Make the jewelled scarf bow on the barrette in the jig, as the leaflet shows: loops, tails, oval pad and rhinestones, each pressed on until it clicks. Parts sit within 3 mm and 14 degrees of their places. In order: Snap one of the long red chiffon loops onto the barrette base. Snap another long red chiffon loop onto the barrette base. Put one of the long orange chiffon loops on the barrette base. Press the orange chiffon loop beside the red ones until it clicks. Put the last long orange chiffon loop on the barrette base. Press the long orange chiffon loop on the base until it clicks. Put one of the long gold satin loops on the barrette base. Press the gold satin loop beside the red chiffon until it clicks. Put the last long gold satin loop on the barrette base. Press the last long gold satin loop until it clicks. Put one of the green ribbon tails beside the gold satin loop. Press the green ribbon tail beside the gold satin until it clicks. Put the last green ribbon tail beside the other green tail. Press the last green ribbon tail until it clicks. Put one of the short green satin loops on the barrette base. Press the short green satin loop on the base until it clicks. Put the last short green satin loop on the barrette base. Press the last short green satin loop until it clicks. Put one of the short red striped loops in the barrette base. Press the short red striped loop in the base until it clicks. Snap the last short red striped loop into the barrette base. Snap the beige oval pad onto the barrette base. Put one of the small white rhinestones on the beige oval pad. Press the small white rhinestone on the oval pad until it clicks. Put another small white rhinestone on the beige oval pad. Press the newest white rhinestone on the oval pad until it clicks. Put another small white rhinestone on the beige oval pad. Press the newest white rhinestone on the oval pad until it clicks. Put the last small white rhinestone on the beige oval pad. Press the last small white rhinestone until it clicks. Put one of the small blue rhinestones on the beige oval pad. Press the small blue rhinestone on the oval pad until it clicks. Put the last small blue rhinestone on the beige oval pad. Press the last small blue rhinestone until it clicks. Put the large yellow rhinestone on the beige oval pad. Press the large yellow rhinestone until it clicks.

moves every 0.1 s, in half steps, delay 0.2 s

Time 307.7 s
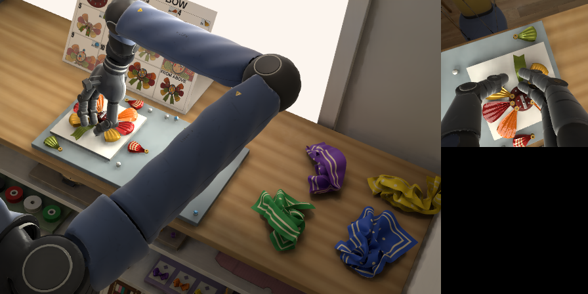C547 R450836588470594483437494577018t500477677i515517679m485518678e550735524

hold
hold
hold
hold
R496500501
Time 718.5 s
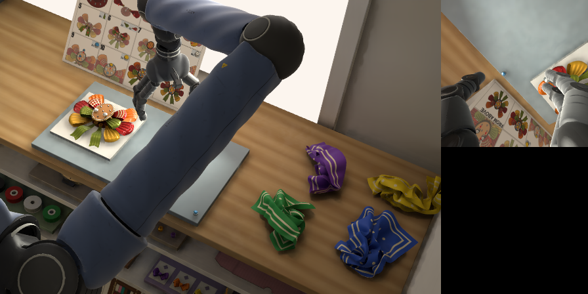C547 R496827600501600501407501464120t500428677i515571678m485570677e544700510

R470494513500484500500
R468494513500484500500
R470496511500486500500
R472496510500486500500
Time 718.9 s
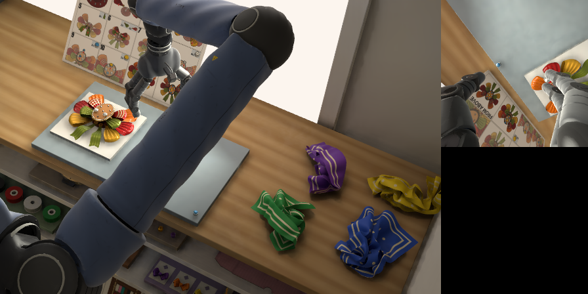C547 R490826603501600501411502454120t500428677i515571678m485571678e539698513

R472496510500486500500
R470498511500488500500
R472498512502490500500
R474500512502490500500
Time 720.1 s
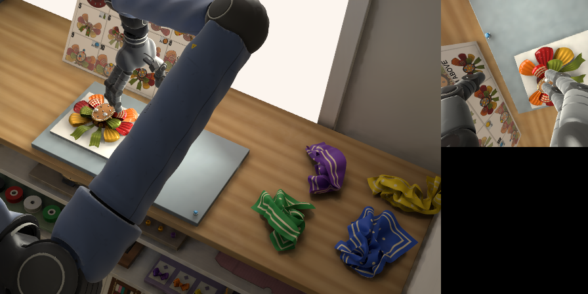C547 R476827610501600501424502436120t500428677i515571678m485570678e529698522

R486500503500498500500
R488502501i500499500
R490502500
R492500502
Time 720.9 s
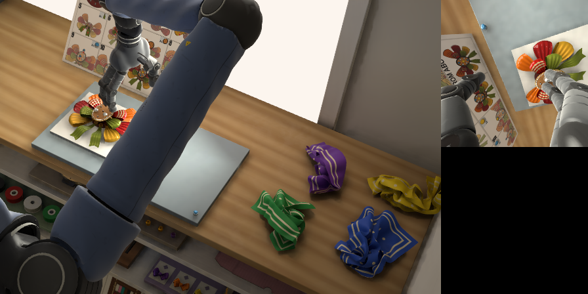C547 R472828611501600502425502434119t500428677i515570678m485570678e526698524

R498498498m500501500
Rm500501499
hold
hold
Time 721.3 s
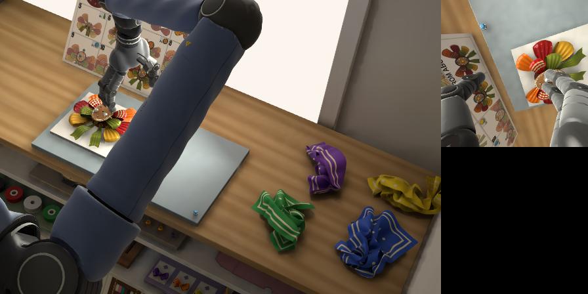C547 R472828611501600502425502434120t500428677i515570678m485571678e526698524

Ri500500499
hold
Ri500501500
hold
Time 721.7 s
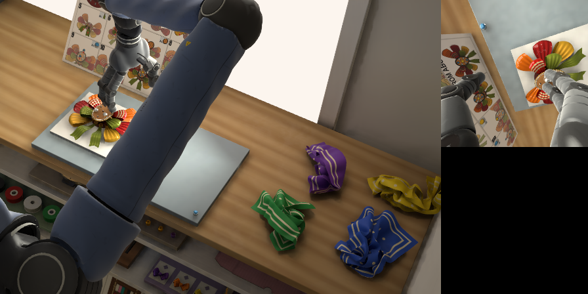C547 R472828611501600502425502434120t500428677i515570678m485571677e526698524

Rm500499501
hold
hold
hold
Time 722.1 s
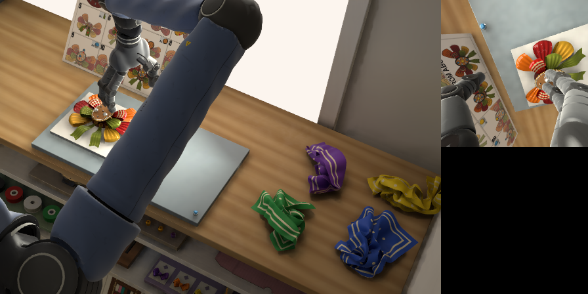C547 R472828611501600502425502434120t500428677i515571678m485571678e526698524

hold
hold
hold
Ri500499500
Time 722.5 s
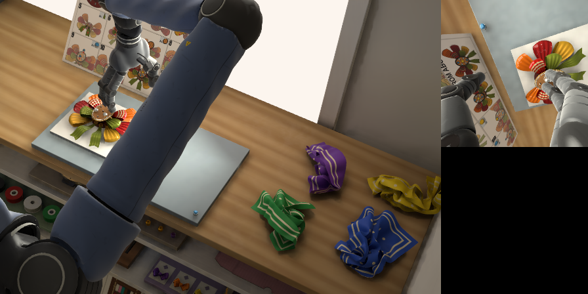C547 R472828611501600502425502434120t500428677i515571678m485570678e526698524

R500498500
R502498500
R502500498
hold
R498502498
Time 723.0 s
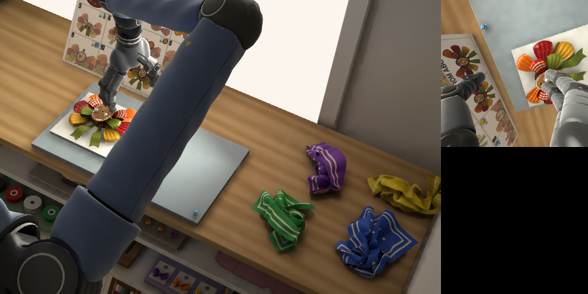C547 R473828611501600502425502434119t500428677i515571678m485570678e527698524

hold
R498500500
Ri500500501
R498500498m500501500
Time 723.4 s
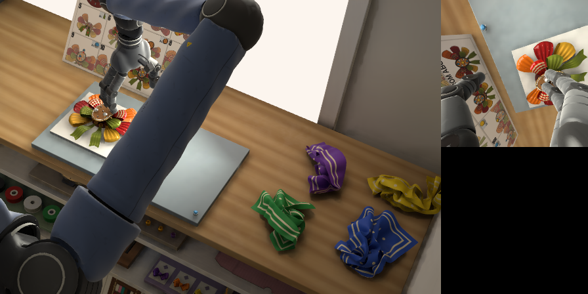C547 R473829611501600502425502434119t500428677i515571678m485570678e527699524

hold
Ri500499500
hold
hold
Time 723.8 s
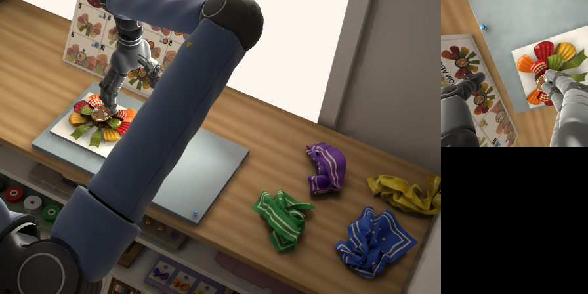C547 R473829611501600502425502434120t500428677i515571679m485571678e527699524

hold
hold
Rm500500499
Ri500494499m500507500
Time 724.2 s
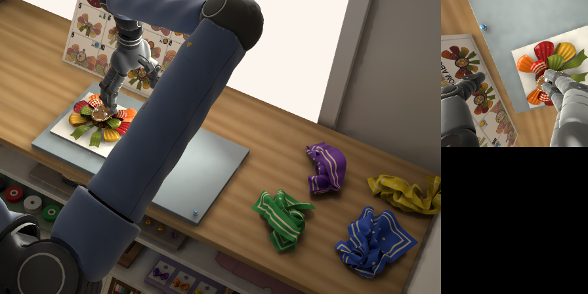C547 R473829611501600502425502434119t500428677i515570679m485571678e527699524

hold
Ri500494499
Ri500501500m500501500
Rm500499500
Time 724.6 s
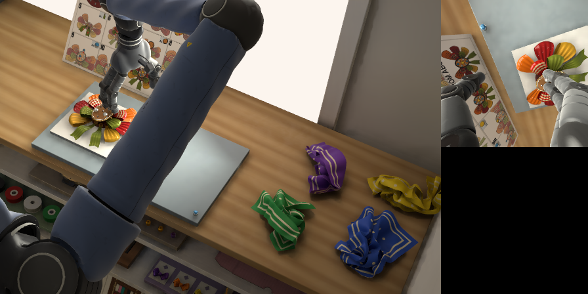C547 R473829611501600502425502434120t500428677i515564678m485578678e527699524

hold
hold
Ri500501500
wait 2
R498494500
R498490500
R498488498
R499488496
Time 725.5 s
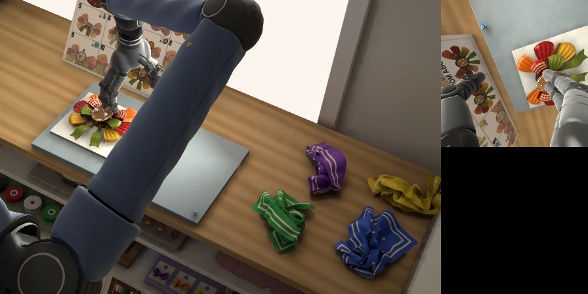C547 R473828611501600502425502434121t500428677i515566678m485577678e527699524

R503488495
R507488494
R510490492
R510494492
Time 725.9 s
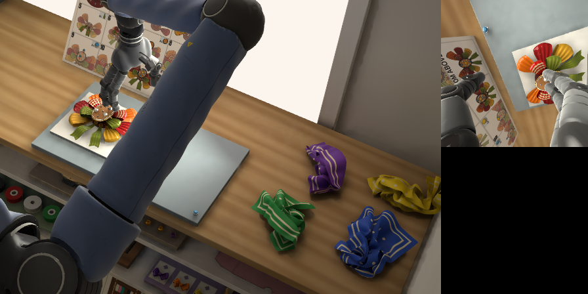C547 R474826611501600502425502434121t500428677i515566678m485577678e528697522

R507498494
hold
hold
R498498498
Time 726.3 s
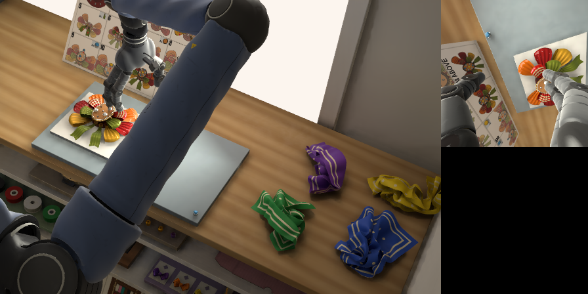C547 R476826609501600502425502434121t500428677i515566678m485577678e529697521

hold
hold
R498498498
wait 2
R498500498
R500502498
R500504498
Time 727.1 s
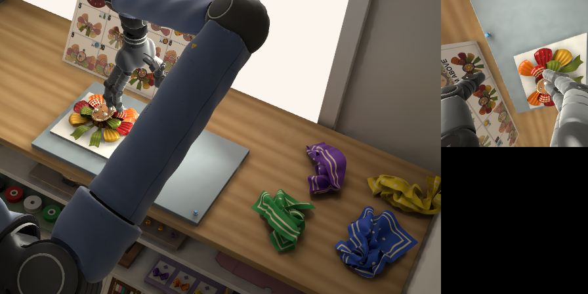C547 R476826609501600502425502434121t500428677i515566678m485577678e529697521

R498504500
R496504499
R498504498
R498504498
